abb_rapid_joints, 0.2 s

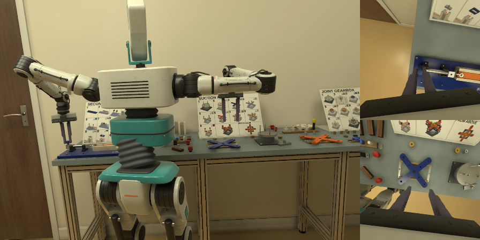R joints 80 80 -69 117 -86 101 -156, 369 -384 168, 0 0 -100, 23 -97 0, 60. L joints 41 124 -72 119 -78 56 -154, 203 546 76, 0 0 -100, 51 -86 0, 18. Torso joints 371. Base. Camera -1052 -458 434, 95 24 -18, 24 -97 -5
T_ROB_R: MoveAbsJ [80.2,80.3,-69.2,116.9,-86.4,100.7,-156.4], vmax, fine, tool0;
T_ROB_R: g_MoveTo 60.2;
T_ROB_L: MoveAbsJ [40.8,123.8,-72.2,119.1,-77.8,56.3,-153.5], vmax, fine, tool0;
T_ROB_L: g_MoveTo 17.9;
Set_torso [370.7];
Set_base [0.0,0.0,0.0];

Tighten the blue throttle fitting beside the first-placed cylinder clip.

T_ROB_L: g_MoveTo 28.9;
Set_base [0.0,0.1,0.0];
